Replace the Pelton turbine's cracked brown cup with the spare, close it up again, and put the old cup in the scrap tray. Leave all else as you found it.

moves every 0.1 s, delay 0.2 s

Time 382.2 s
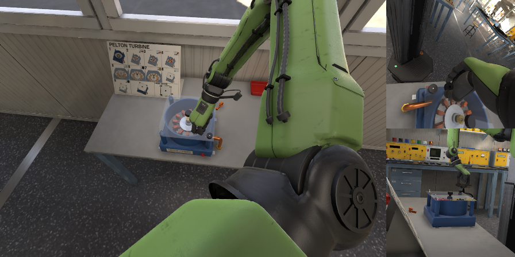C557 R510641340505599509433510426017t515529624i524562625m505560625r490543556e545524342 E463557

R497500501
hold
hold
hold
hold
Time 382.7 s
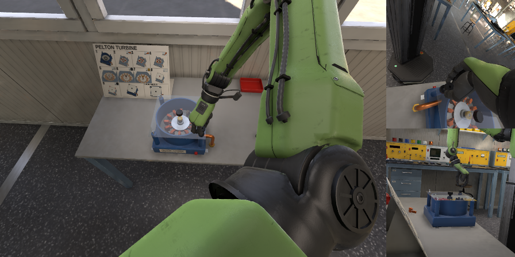C557 R510641340505599509434510426017t515529624i524562625m505560625r490543556e546524341 E463557

R501499501500501501500
R501498504500503501500
R502496508499506502500
R504494510499508503500
R506494513498511505500
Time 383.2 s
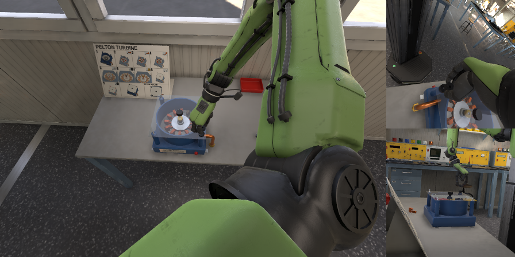C557 R511640341504600509430509429017t515529624i524562625m505560625r490543556e549524341 E463557

R508493516498513506500
R511495518499515506500
R512497519499516505500
R514499518499516505500
R514501517500516505500
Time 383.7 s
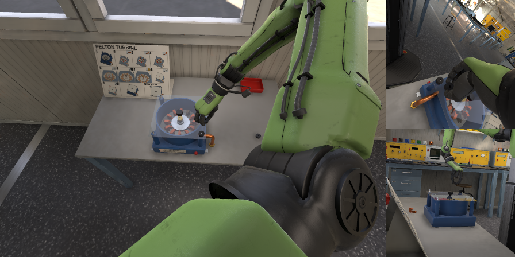C557 R515637350496600506415499448017t515529624i524562625m505560625r490543556e564528337 E463557

R515503517500516505500
R516505516500516504500t499520493
R517507515500517503500
R519509514501517503500
R520512512501517503500
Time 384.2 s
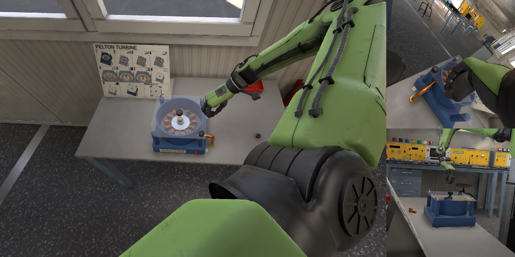C557 R522639358489599507403491476017t514529624i524561625m505560625r490543556e579536330 E463557

R520514510500517502500
R522516508500517501500
R523518507500517501500
R523519505500517501500
R523520503500517500500
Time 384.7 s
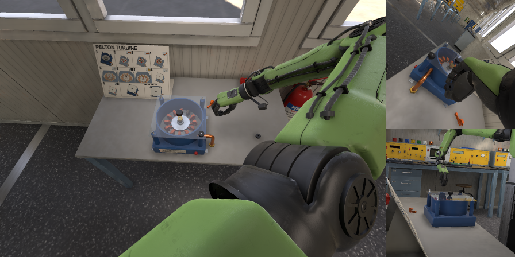C557 R532646363488599511401488503017t514529624i524561625m505560625r490543556e588544324 E463557

R523521500500516499500
R523522498499516499500
R523522496499516499500
R524521494499516499500
R523521492498515498500
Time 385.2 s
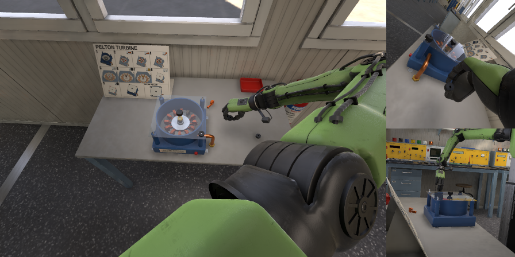C557 R546658364493599513407489536017t514529624i524561625m505560625r490543556e598557312 E463557

R522521490498514498500
R520523487498514498500t502521494
R519523484497515499500
R518523480497515499500
R517523477496515499500
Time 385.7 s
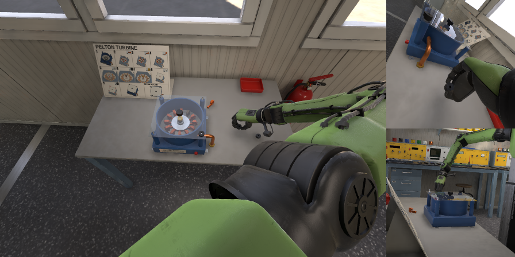C557 R558670358498599510420493560017t514529624i524561625m505560625r490543556e603566302 E463557

R513522475496514499500
R509520473496514499500
R505517475496512500500
R502513477496509501500
R500509483497506501500
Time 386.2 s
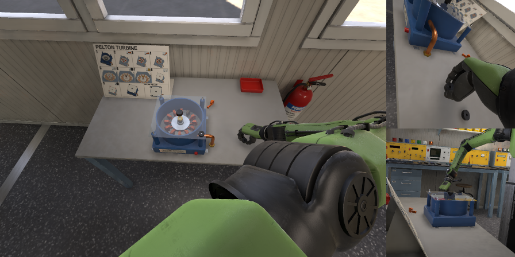C557 R564681345501600503438498579017t514529624i524561625m505560625r490543556e606575289 E463557

R500506489498504500500
R500503495499502500500
hold
hold
hold
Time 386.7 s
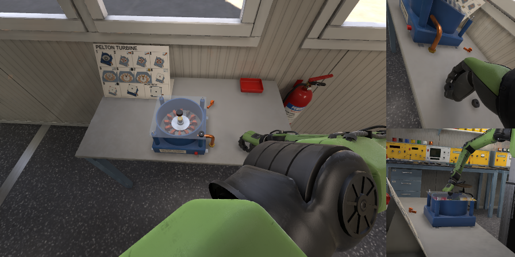C557 R564684339500600500444500583017t514529624i524561625m505560625r490543556e607578284 E463557

hold
hold
R499500500499500500500
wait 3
R500499499
R500502499
R500508500e500509497
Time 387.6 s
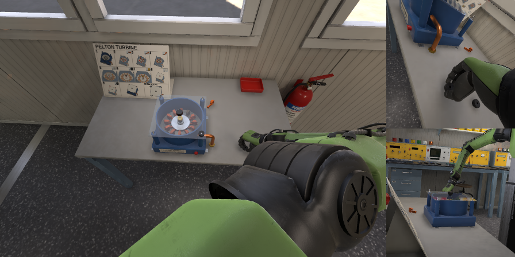C557 R564683339500600499444501583017t514529624i524561625m505560625r490543556e607576286 E463557

R500513500e500514499
R500514501500500500500e500514501
R499508501
hold
hold
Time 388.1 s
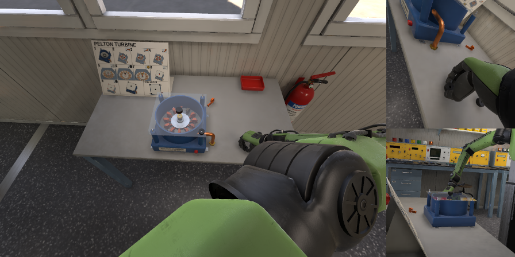C557 R564684339500600499444501583017t514529624i524561625m505560625r490543556e607577285 E463557

hold
hold
Rt501518494i498491497m501490495
Rt500508498i499496499m500496498
Rt500499500i500501500m499500500
Rt500498500i500502500m499502500
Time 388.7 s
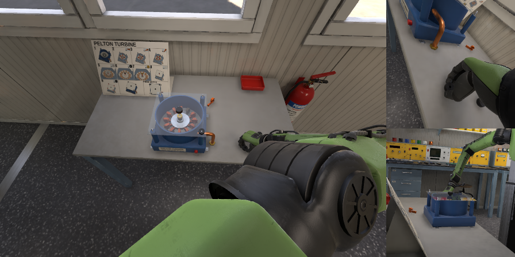C557 R564684339500600500444500583018t514528624i524561625m506561625r490543556e607577285 E463557

Rt500497500i500503500m500503500
Rt500497500i500504500m500504500
Rt500491500i500510500m500512500r500499504
Ri500511500m501512500r500498506
Rt501494500r500498508
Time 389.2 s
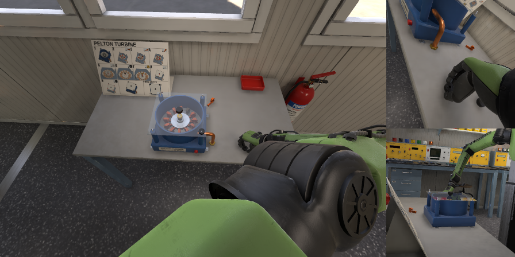C557 R564684339500600500444500583029t514523625i524568625m505567625r490542556e607577285 E463557

hold
Rr500500504
Rr500500502
hold
hold
hold
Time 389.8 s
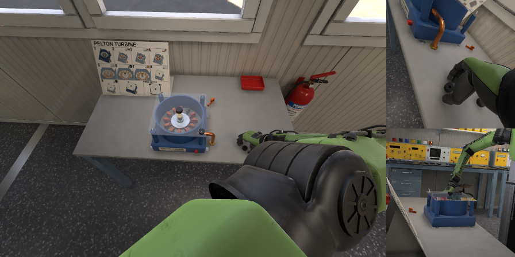C557 R564684339500600500444500583044t515517625i524576625m506576625r490540566e607577285 E463557

hold
R500501500
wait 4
R500496499e500496499
R500489500e500490499
R500484500e500484499
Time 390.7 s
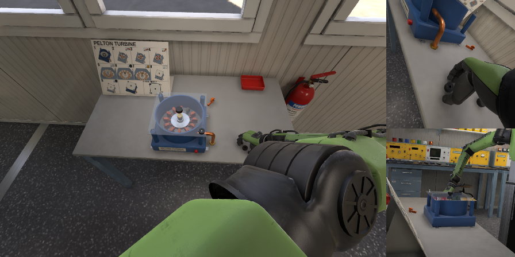C557 R564684339500600499444501583044t515517625i524576625m506576625r490540566e607577285 E463557

R500484500e500485499
R500490499
hold
hold
hold
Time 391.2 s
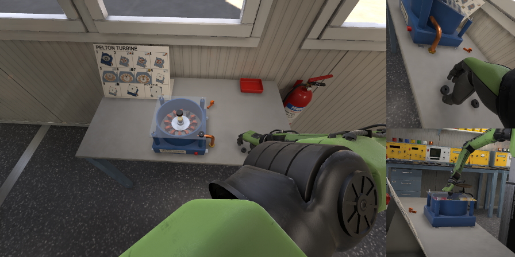C557 R564684339500600499444501583044t515517625i524576625m506576625r490540566e607577286 E463557

hold
R501497503500501499500
R502493506500502497500
R502489513499504495500
R501485518499506494500
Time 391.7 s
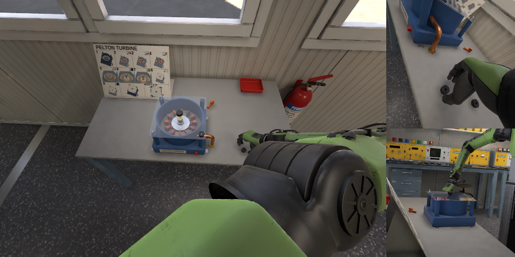C557 R564683340501600499445502583044t515517625i524576625m506576625r490540566e607575287 E463557

R495480524500507494500
R488475526502508495500
R480472523503507496500
R476472519504506497500
R473473515504505498500
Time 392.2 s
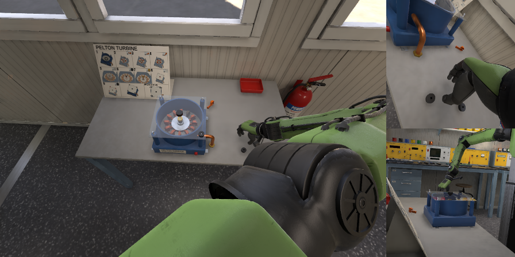C557 R563675350510599498454506588044t515517625i524576625m506576625r490540566e604566299 E463557

R472474512503504499500
R472476508503503500500
R472478505503502501500
R472478503503502502500
R472477500503501502500
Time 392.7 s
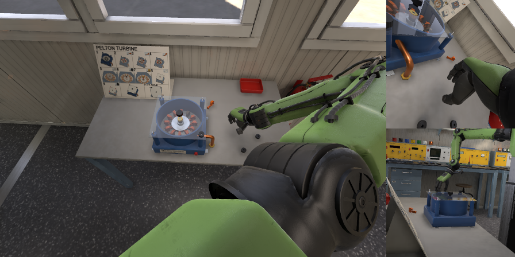C557 R548660358513599504462501593044t515517625i524576625m506576625r490540566e595553316 E463557

R470477497503501502500
R469476495503501502500
R467476490502500503500
R466477486501499504500
R466478481500499504500
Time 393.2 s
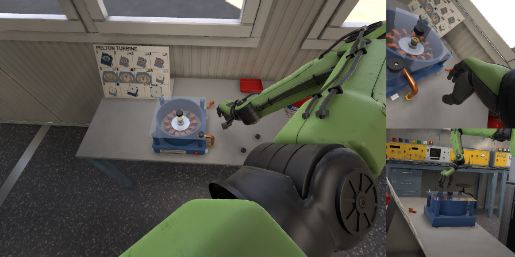C557 R532647358509599509465495593044t515517625i524576625m506576625r490540566e584542327 E463557

R467481478499499504500
R469488476496499503500
R473496477495499502500
R479503480494499501500
R485506484494499500500
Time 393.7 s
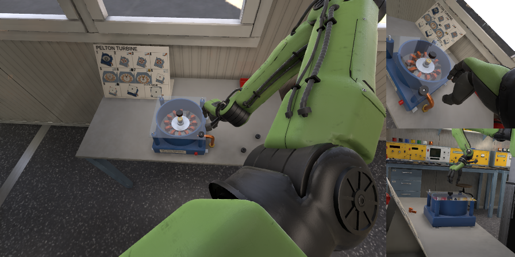C557 R515638347503600506463495593044t515517625i524576625m506576625r490540566e561530339 E463557

R491506489496499500500
R494505494497499500500
R497503497
hold
hold
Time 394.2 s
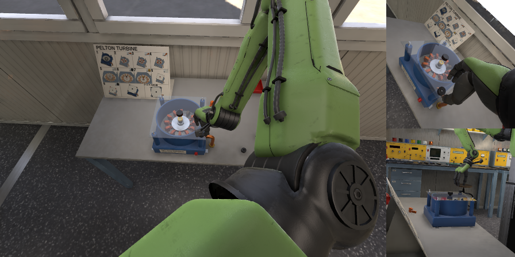C557 R508641340502600498462502592044t515517625i524576625m506576625r490540566e545528343 E463557

hold
hold
R500501500
R500505500e500506500
R500513500e501513500
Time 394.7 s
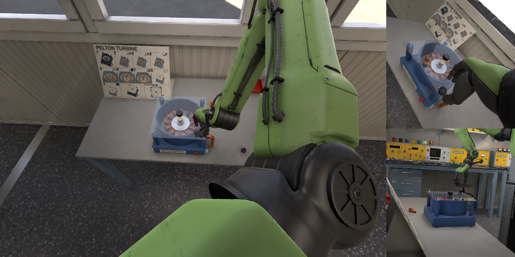C557 R508641340502600498462503592044t515517625i524576625m506576625r490540566e545528343 E463557

R500520500e500520500
R500522500e500522500
R500518500e501518500
R500510499
hold
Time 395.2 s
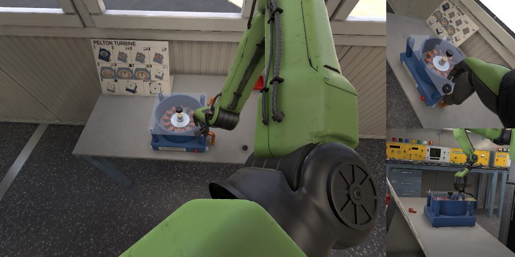C557 R508641340502600498462503592044t515517625i524576625m506576625r490540566e545528343 E463557

hold
hold
R500500500
hold
hold
R499500500t500502500i500499500m500498500
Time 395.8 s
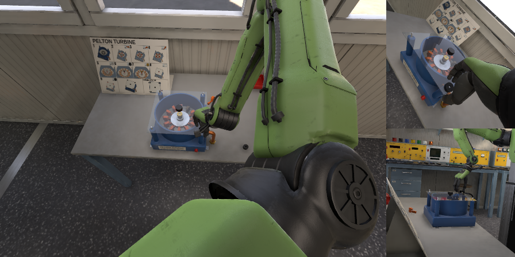C557 R508641340502600498462503592044t515517625i524576625m506576625r490540566e545528343 E463557

Rt500506500i500496500m500495500
Rm500495500
Rt500505500i500496501m500495500
Rt500505500i500496501m500495500
Ri500495500m500495500
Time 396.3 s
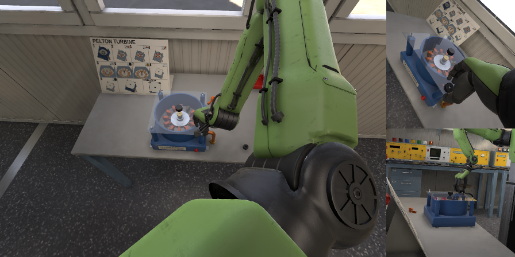C557 R508641340502600498462503592036t515521625i524573625m506572625r490540566e544528343 E463557

R500500500t500505500i500493500m500495500
Rt500505500i500493500m500495500
Rt500505500i500494500m500495500
Rt500500499i499493500m500494500
Rt500504499i499497499m500498499
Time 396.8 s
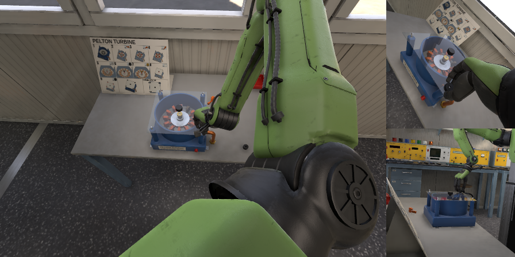C557 R508641340502600498462503592021t515528625i524564626m506564626r490540566e544528343 E463557

Rt501515495i498493497m500494496r500500499
Rt502527491i498489495m499490494r500500497
Rt503530489i498486495m499488494
Rr500500497
R500499501499497499500r500500497
R500499501498491498500
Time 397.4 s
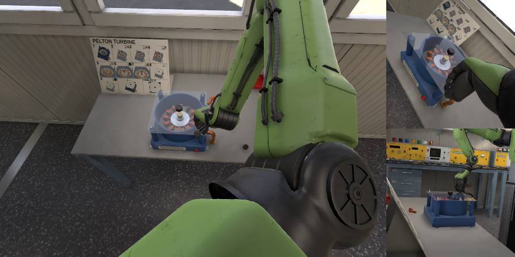C557 R508641340502600498462503592017t515530624i524561625m506562625r490540563e544528343 E463557

R500499501497487498500m500488495r500500497
R499499501496486499500
R499499501497485501500r500501497
R500499500497485502500
R500499500498484503500
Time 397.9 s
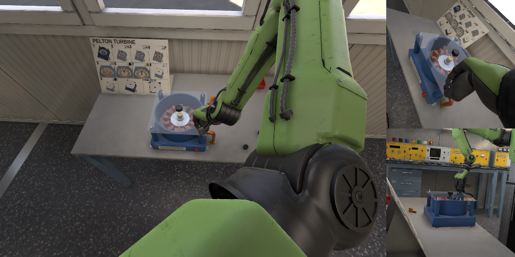C557 R508641340506600494445508583017t517530624i524561625m506561625r490540559e557528339 E463557

R500498500499483504500t500528489r500501499
R500499499501483505500
R500499499503483504500
R499499499504482503500
R498500499504482502500
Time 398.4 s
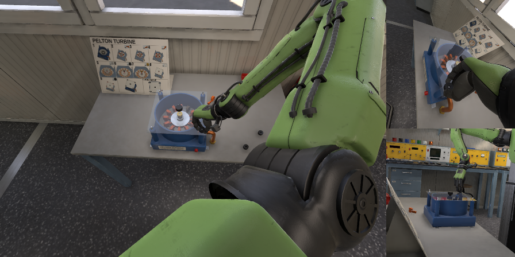C557 R509641340501600494423505564016t517531624i525562626m506561625r490542556e576535332 E463557

R498501499504482501500t499527489i497485494r500501499
R498501499503482499500
R498501499501481500500
R499501500499481501500
R500501500499481501500
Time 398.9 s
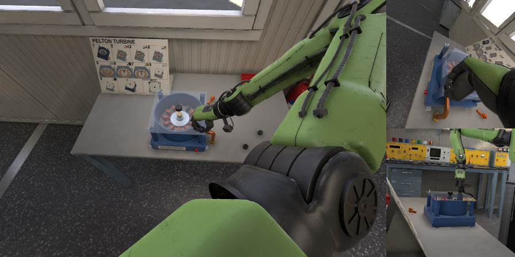C557 R508641340500600500408500539016t516530624i524561625m506561625r490543556e579536330 E463557

R500500500499481500500i498488495
R499499500500481499500
R499499500502481498500
R499498500503482498500
R499498500503482497500
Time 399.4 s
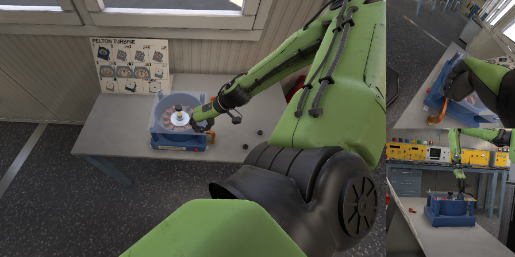C557 R509641339500600500400500501016t515530624i525560625m506561625r490543555e573532333 E463557

R499499500502482497500
R499499500502482497500
R499498500502483497500
R499498500502483497500
R499499500502483498500
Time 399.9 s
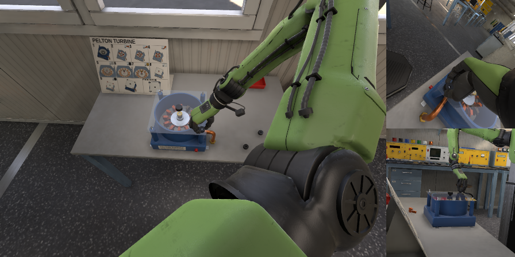C557 R509640339504600506405505469016t516530624i525561625m506561625r490543555e563527337 E463557

R499499500502484498500
R499499500501485498500
R498499500500485498500
R498499500500486498500
R499499500500487498500
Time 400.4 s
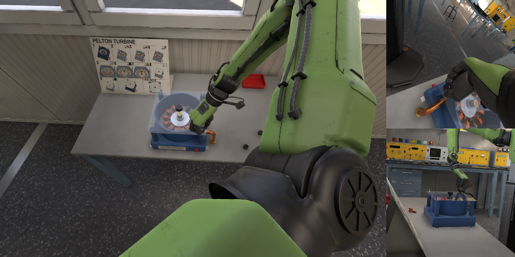C557 R510641339505599509418509443016t516530624i525561625m506562625r490543555e554525340 E463557

R499499500500491498500
hold
hold
Rt500524491i497487496m500489495
Rt500511497i498494498m500495498
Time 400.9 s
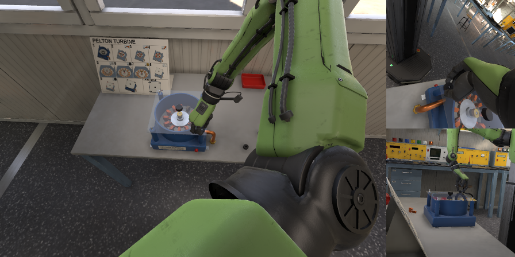C557 R510641339505599510428511431016t516530624i525561625m506562625r490543555e548524341 E463557

Rt500499500i500501500m500499500
R499499500t500498500i500502500m500501500
Rt500498500i500503500m500503500
Rt500497500i500503500m500504500
Rt500491500i500509500m500510500r500499503
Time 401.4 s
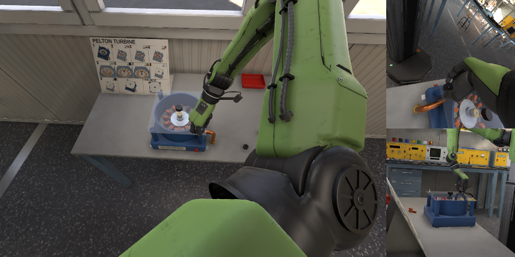C557 R510640339505599510428511431022t516528624i525564625m506564625r490543555e548523341 E463557

Ri499509500r500497506
Rt499495500r500497507
Rr500498506
Rr500500504
R500500500500503500500r500500503
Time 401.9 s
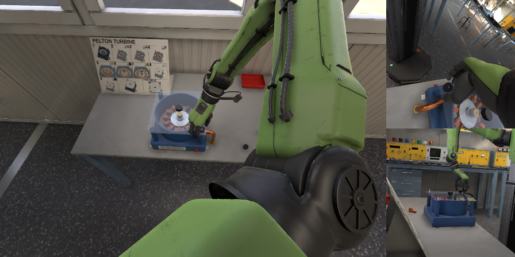C557 R509640339506599510428511431040t515519624i524574625m506574625r490540563e548523341 E463557

R500500500500509501500
R500499500501513501500r500500501
R500500500500514502500
R500500499500515502500
R500500500500515502500
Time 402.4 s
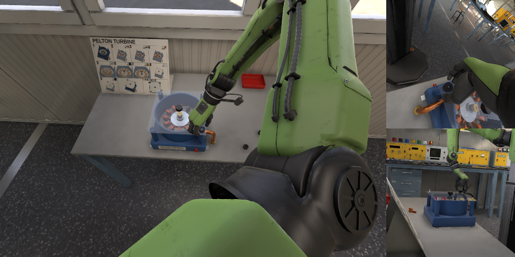C557 R509640339506599509418510443040t515520624i524574625m506574625r490540566e554524340 E463557

R500499500499516502500
R501500500498516502500
R501500500498516502500
R500500500498517503500
R500500501498518503500
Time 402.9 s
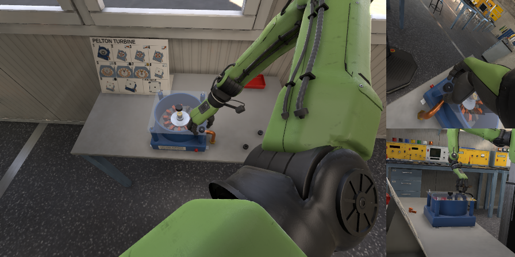C557 R509640339504600506405506469040t515520624i524574625m506574625r490540566e564528337 E463557

R500501501497518503500
R500501500497518502500
R499501500497518502500
R499501500498518502500
R499502500500518501500
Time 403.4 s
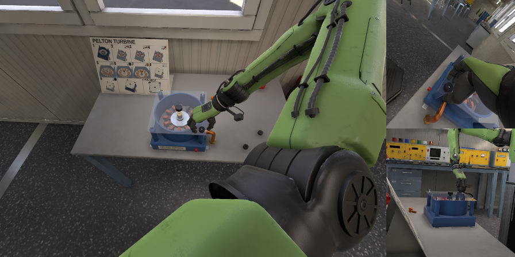C557 R509641339501600500400501502040t515520624i524574625m506574625r490540566e574533333 E463557

R500501500501518500500
R500500500502519499500
R499499500501519499500
R500498500499518500500m501500500
R500498500497518500500
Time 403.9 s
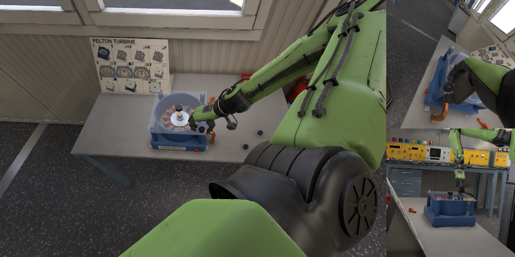C557 R508641340501600500407500536040t515520624i524574625m506574625r490540566e579536330 E463557

R500498500496518500500
R500499501496518499500
R499499500496517497500
R499500500497517496500
R499500500499516495500
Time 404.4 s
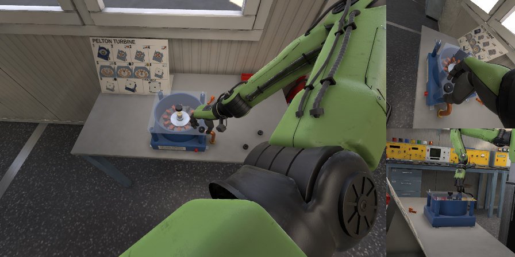C557 R508640340501600494423505564040t515520624i524574625m507574625r490540566e574533333 E463557

R499500500501516496500
R499500500502516497500
R500500499503515498500
R500501499503514500500
R500501499504514501500
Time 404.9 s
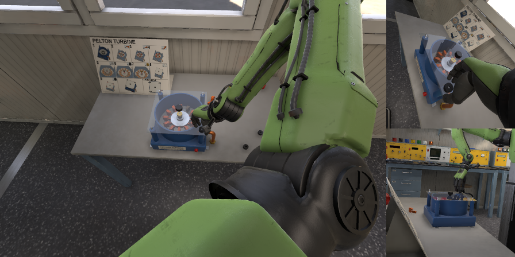C557 R508640340505600494446508584040t515520624i524574625m507574625r490540566e556527340 E463557

R500500499504513502500
R500500499503509502500
R500501500501504501500
hold
R500500500t500502500i499499500m500498500
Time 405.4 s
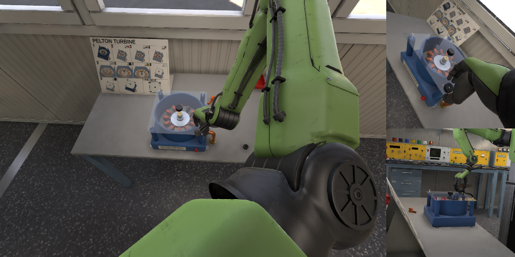C557 R508641340502600498462502593040t515520624i524574625m507574625r490540566e545528343 E463557

Rt500505500i499495500m500495500
Rt500505500i500495500
Rt500505500i500495500m500495500
Rt500504500i500495500m500495500
Rt500504500i500495500m500495500
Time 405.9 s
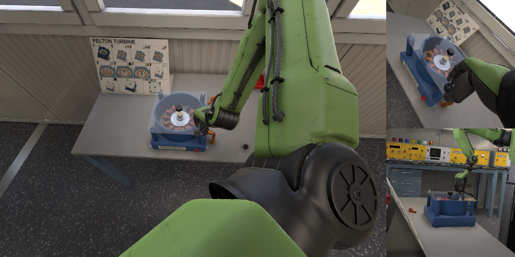C557 R508641340502600498462503592029t515525624i524569625m507569625r490540566e545528343 E463557

Rt500504500i500495500m500495500
Rt500502500i500495500m500495500
Rt500499500i500495500m500499500
R500500500499496499500t500503499i500499500m500498499
R500500500498491498500t501513497i499497499m499495498r500500498
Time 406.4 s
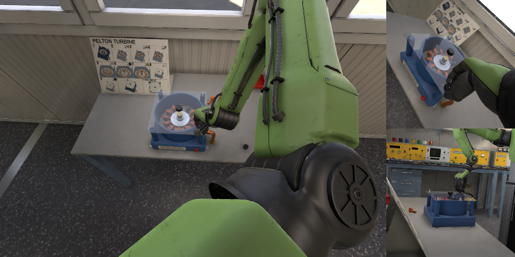C557 R508641340502600498462502592021t515527625i524563626m507563626r490540566e545528343 E463557

R500500500497488498500t502518495i499494498m499492497r500500497
R500500500496486499500r500500497
R500499501496485500500t500515496i499492498m500492497r500500497
R500499500497485502500r500500497
R500499500498484503500r500500497
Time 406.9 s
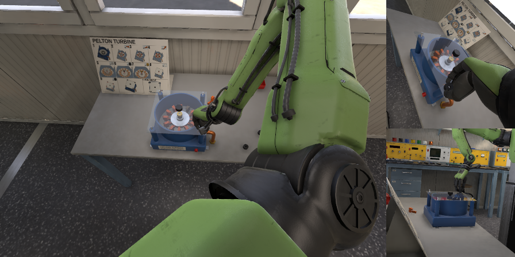C557 R508641340505600493443509582018t517529624i524562626m506562625r490540562e557528340 E463557

R500499500499484504500t499517495i499492497r500500497
R501500500501483505500m500492497r500501497
R500500499503483504500t499519494i498491497m500491497
R500500499504482503500t499521493i498490497m499490496r500501498
R499501499504482501500r500501499
